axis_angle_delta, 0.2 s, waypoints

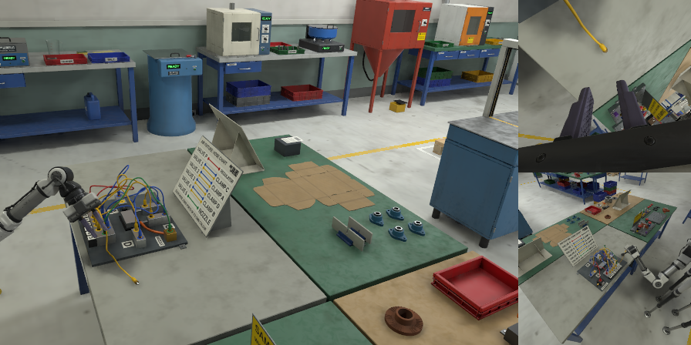R 698 157 162, 44 -55 -71, 88 11 46, 29. Base. Camera 686 -1203 1003, 36 83 -43, 93 -37 5

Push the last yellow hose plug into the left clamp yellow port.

position: 1.6 -1.2 -0.9; rotation: -0.65 0.63 0.43 9.4; gripper: 2.6
base: 0.0 0.0 0.0
